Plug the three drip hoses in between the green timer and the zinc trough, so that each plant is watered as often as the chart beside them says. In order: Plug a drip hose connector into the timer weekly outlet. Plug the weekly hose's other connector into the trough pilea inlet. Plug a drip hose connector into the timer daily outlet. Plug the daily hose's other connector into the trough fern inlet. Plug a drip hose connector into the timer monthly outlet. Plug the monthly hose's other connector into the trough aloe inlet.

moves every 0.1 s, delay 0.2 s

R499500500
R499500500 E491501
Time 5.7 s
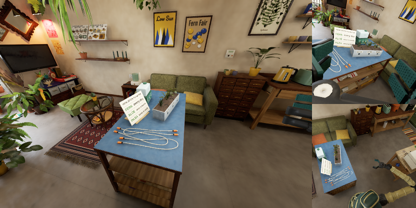C531 R601550316446521582583496555112e667561156 E532531

E469502
E437504
E404506
E378508
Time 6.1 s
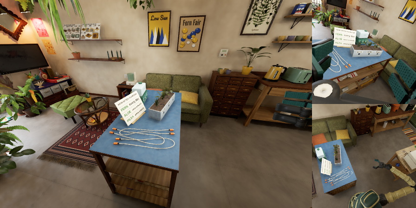C531 R595549323441521578579496561112e671561169 E528531

E362509
E358509
E366509
E387507
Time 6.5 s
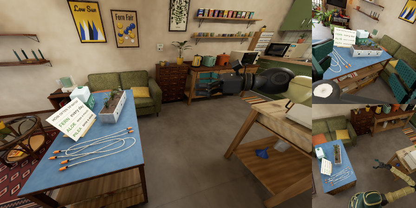C533 R533549359410521537537496593112e677560264 E498533

E419505
E454503
hold
hold
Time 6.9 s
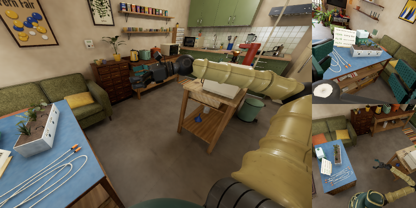C535 R469548360403521492491496600112e641559341 E470535

hold
hold
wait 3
R499497500e500497500
R499492500e500492500
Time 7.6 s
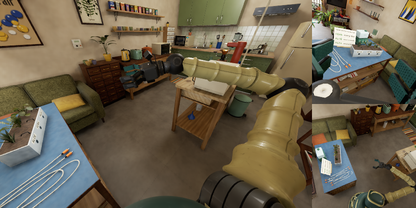C535 R463548359403521488487496599112e636559347 E468535

R499488499e500488500
R500484499e500484500
R500480499e500480500
R500476499e500477500
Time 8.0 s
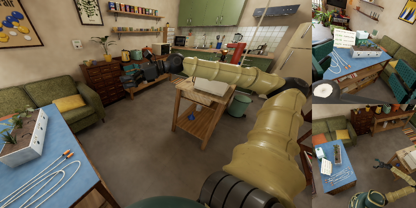C535 R463547359403521488487496599112e636559347 E468535

R499473499e499476500
R499476500e499478500
R499480500e500480500
R500480500e500481500
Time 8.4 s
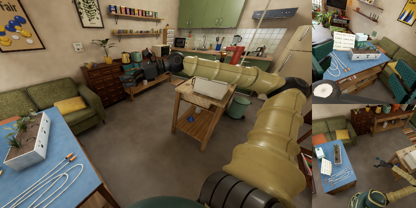C535 R463546359403521488487496599112e636559347 E468535

R500479500e500480500
R499480499e500480500
R499480499e500480500
R499481500e500481500
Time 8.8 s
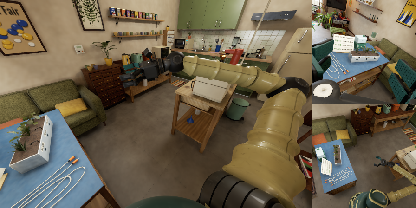C535 R463546359403521488487496599112e635559347 E468535

R500483500e500482500
R500481499e500481500
R500478499e500479500
R499478499e500478500
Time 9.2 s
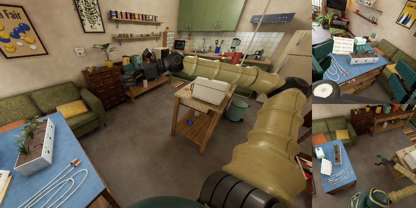C535 R463546359403521488487496599112e635559347 E468535

R499478499e500479500
R499480500e500480500
R499481500e500480500
R499481499e500481500
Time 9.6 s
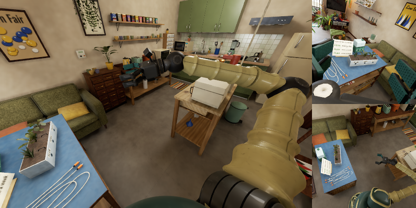C535 R463546359403521488487496599112e636558347 E468535

R500481499e500482500
R500480500e500481500
R500481500e500480500
R499479499e500479500
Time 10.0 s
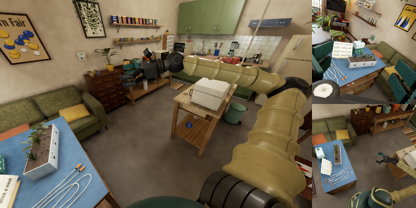C535 R463546359403521488487496599112e635559347 E468535

R499479499e500479500
R499480499e500480500
R499482499e500481500
R499485500e500483500
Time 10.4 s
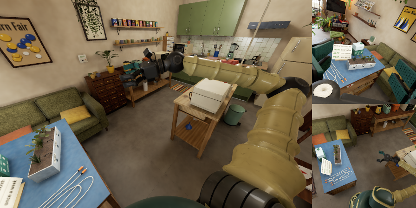C535 R463546359403521488487496599112e636559347 E468535

R500490500e501487500
R500495499
hold
hold
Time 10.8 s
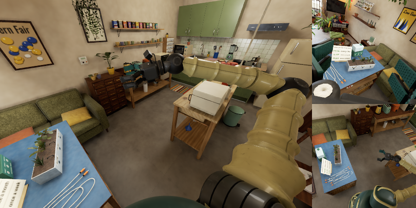C535 R463548359403521488487496599112e636559347 E468535

hold
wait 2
R499500500
R497502501502500499500
R495504502504499498500
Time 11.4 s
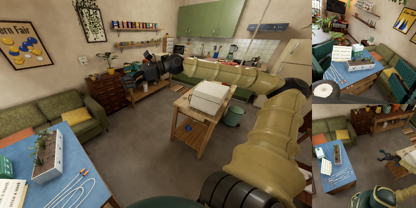C535 R463548359403521488487496599112e636559347 E468535

R493506503505498497500
R490508504507498496500
R488511505509498495500
R487514506511497494500
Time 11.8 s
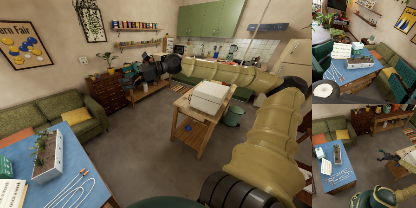C535 R462550360404524488485491598112e634557348 E468535

R485516507513496493500
R483518508514496493500e481485512
R482520509515495492500
R481523509516493491500
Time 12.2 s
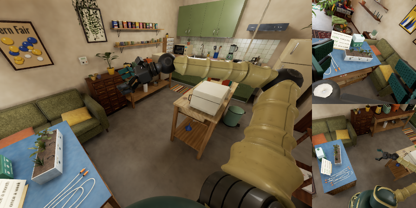C535 R456556362407534488479477595112e628550352 E468535

R480524510518492490500
R479527510519492489500e470480514
R478528510519491489500
R478529511519490489500
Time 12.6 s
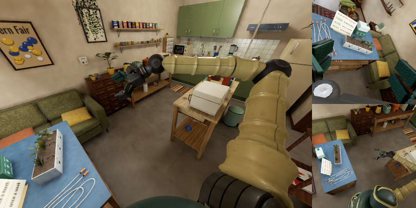C535 R448566367414549489465458584112e617542358 E468535

R478530511520489489500e462482514
R477531510520487488500e460485515
R477531511519487488500e458485513
R477532510519486488500e457486512
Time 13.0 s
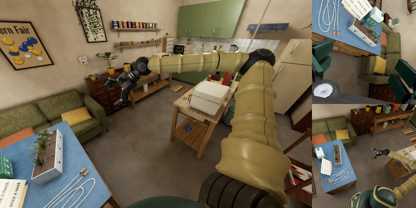C535 R438580372425565493445443561112e601535364 E468535

R477532509519485488500e456488512
R477530509519485489500e456489510
R478530508518485489500e456491509
R479529507517485489500e456494508
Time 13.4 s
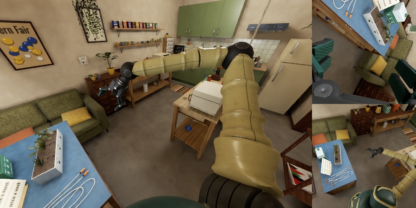C535 R428594377439579498424442529112e582529370 E468535

R479528505516485489500e456496507
R479526504515486489500e458497506
R480524504514486490500e460498504
R481522503513486491500e463500503
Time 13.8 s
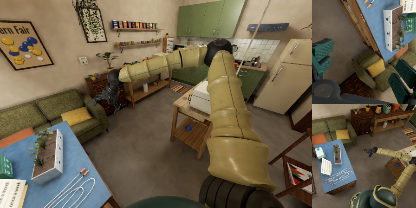C535 R419607380452588507412453495112e563527374 E468535

R482520502512487492500e466502503
R484518501510488492500e468501502
R485517501509490493500e471502501
R486514500508491494500e475502500
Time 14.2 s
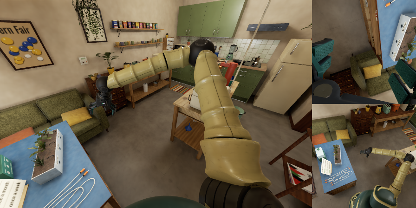C535 R410617382463592515411469467112e546527376 E468535

R489512499507492495500e479503500
R491509500506493496500e483502500
R493507499505495497500e487502500
R495505499503497498500
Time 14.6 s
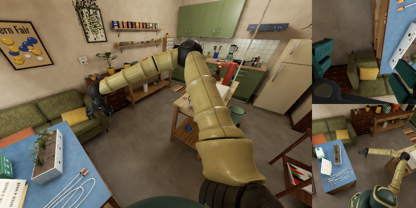C535 R404624382469593522414483451112e534528377 E468535

R497503499501498499500
hold
R500500500
hold
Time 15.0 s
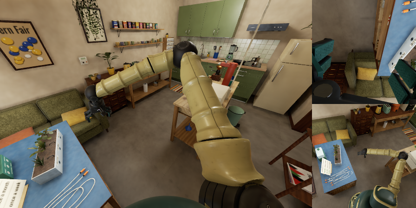C535 R402626382471593524417489446112e530529377 E468535

hold
B500500498
B500500492
B500500482
B500500472
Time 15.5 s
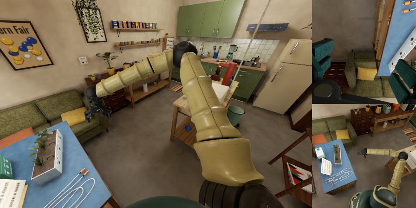C535 R402626382471593524417488446112e530529377 E468535

B500500462
R501500500 B500500453
R501500500 B500500446
R501499500 B500500439
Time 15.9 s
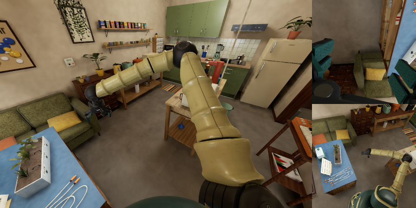C535 R402626382471593524417489446112e527529377 E468535

R501499500 B500500433
B500500427
R501500500 B500500424
B500500422
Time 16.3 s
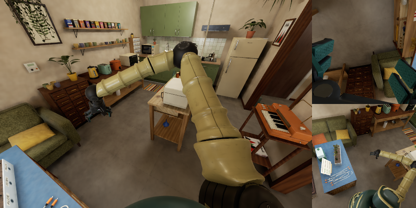C535 R402626382471593524417488446112e526529377 E468535

B500500421
B500500421
B500500422
B500500425
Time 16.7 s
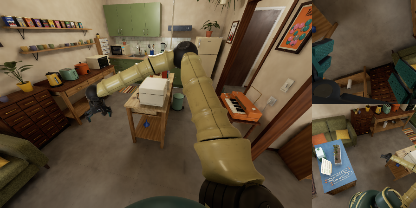C535 R402626382471593524417488446112e526529377 E468535

B500500431
B500500436
B500500442
R499499499 B500500450
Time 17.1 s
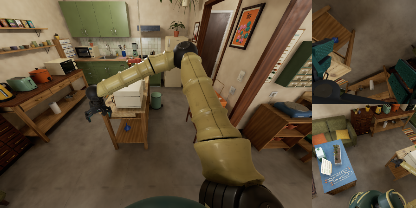C535 R402626382471593524417488446112e526529377 E468535

B500500457
R499500499 B500500467
R498500499 B500500477
B500500487
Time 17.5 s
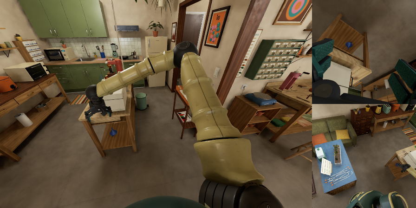C535 R402626382471593524417488446112e528529377 E468535

R498500499 B502500495
B512500500
R499501500 B526500501
R497503503500500499500 B537500500
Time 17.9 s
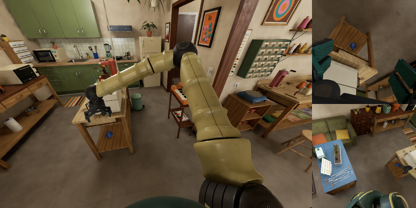C535 R402626382471593524417488446112e530529377 E468535

B544500501
B546500501
B543500500
B534500500
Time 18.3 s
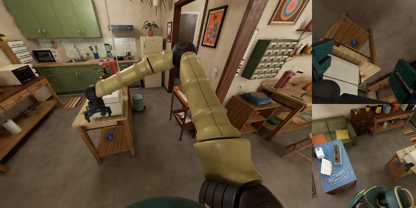C535 R402626382472593524417489446112e531529374 E468535

B521500500
B508500501
B506500505
R501498497 B510500510
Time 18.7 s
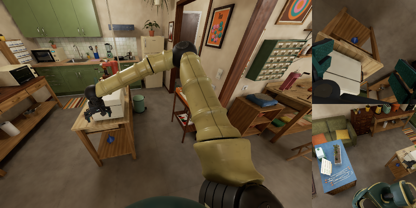C536 R402627382472593524417489446112e530529375 E468535

B514500516
B520500522
R499500499 B525501527
B530501532
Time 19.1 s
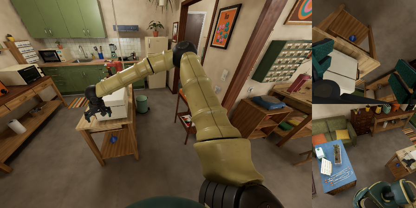C535 R402627382472593524417489446112e532529375 E468535

B535501536
R498501502 B540502541
B544502546
R498500499 B548502548
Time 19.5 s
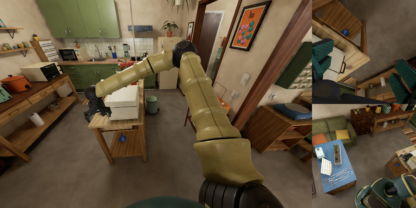C535 R401626382472593525417489446112e533529374 E468535

B552503553
B556503558
B558503559
R498501500 B560504561
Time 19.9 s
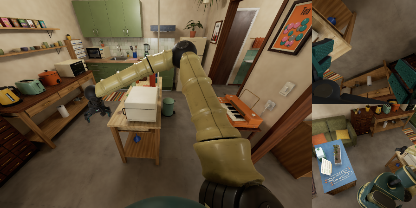C535 R401626382471593525417489445112e534529373 E468535

B563504565
B564504564
B565504566
B566504568
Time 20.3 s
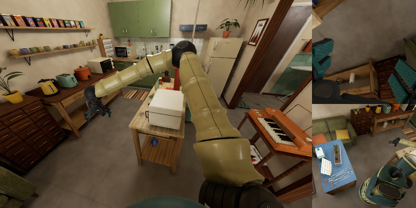C535 R401626382472593524417489446112e535529373 E468535

B566504568
B565504567
B565505567
B564504565
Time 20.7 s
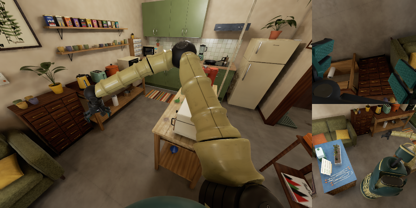C535 R401626382472593524417489446112e535529372 E468535

B562504561
B559504561
B557504559
B555504555
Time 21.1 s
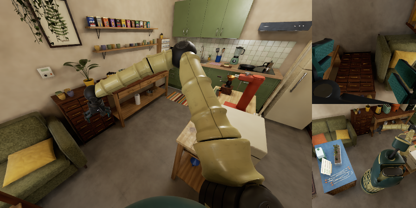C535 R401626381472593524417489446112e534529372 E468535

B551503551
B547503547
R502498498 B544503544
B539502538
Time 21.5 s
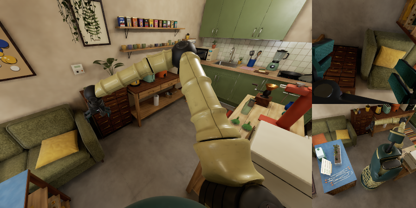C535 R401627382472593524417489446112e534529373 E468535

R500499499 B534502533
B529502528
R502498499 B525501522
B519501515
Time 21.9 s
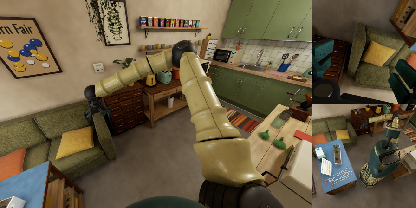C535 R401626381472593524417489446112e532529374 E468535

R502499500 B514501512
B509501508
B504501503
B507501502
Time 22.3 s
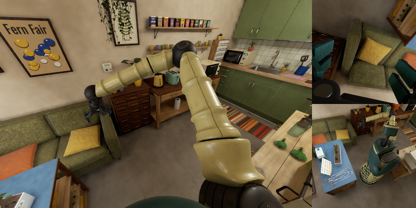C535 R402626382472593524417489446112e530529375 E468535

B518501502
B530501499
B540500494
B548500492
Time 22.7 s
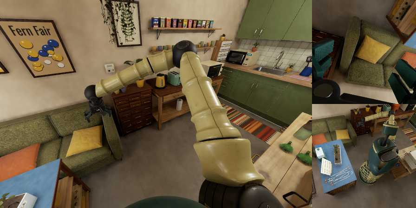C535 R401625382471593525417489445112e530529376 E468535

B552500493
B553499492
B550499492
B543499495
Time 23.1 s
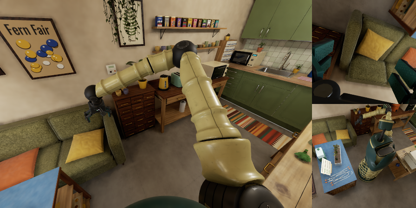C535 R401626382472593525417489446112e531529374 E468535

B534499496
B523499497
hold
B502499503
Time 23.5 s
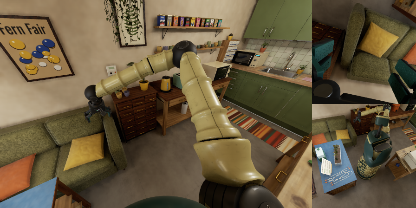C535 R402627382472593524417489446112e530529376 E468535

B500499511
B500499519
B500499526
R498501499 B499499532
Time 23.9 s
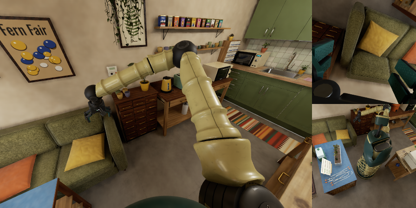C535 R401626382471593524417489446112e530529377 E468535

B499499537
B499499543
B500499549
B500499554
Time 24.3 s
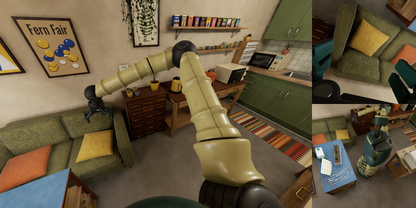C535 R401626382471593524417489446112e531529376 E468535

R499500500 B500499560
B500499563
R499499498 B500499568
R499500499 B500499572
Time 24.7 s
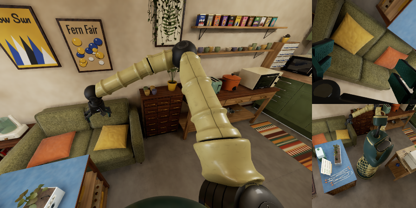C535 R401626382472593524417489446112e533529375 E468535

B500499575
B500499577
B500499580
B500499581
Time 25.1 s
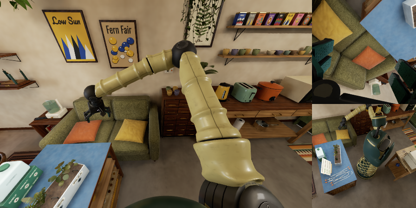C535 R401626381472593524417489446112e534529375 E468535

R499500499 B500499583
B500499584
B500499583
B501499582
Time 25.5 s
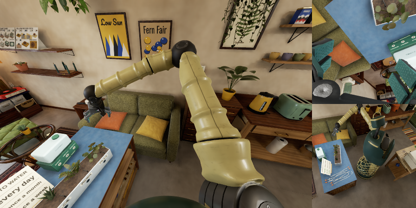C535 R401626381472593524417489446112e534529375 E468535

B501499581
B500499580
B500499577
R500499499 B501499573
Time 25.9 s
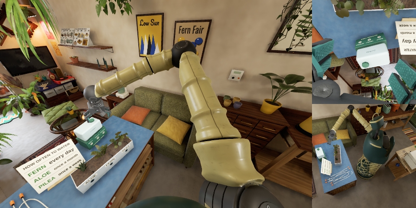C535 R401626381472593524417489446112e534529375 E468535

B501499570
B501499567
B501499561
R501499500 B500499557
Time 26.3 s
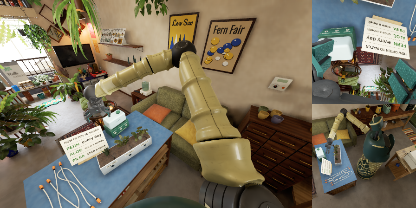C535 R401626381472593524417489446112e533529375 E468535

B500499551
B501499545
B501499540
B501499534
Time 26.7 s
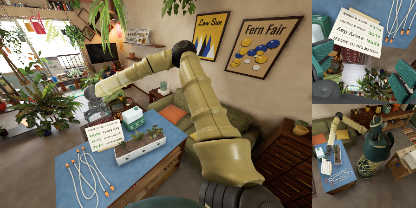C535 R401626382472593525417489446112e532529376 E468535

B501499527
R501499500 B500499521
B500499514
R502500500 B501499506
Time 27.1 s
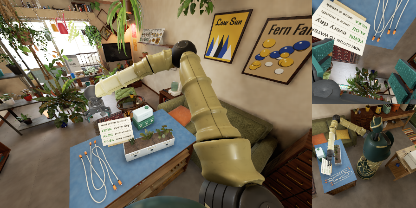C535 R401626382472593525417489446112e530529376 E468535

hold
hold
hold
B500500500
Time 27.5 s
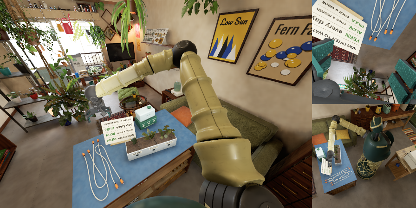C535 R402626382472593524417489446112e529529376 E468535

E510506
E534521
E561538
E576547
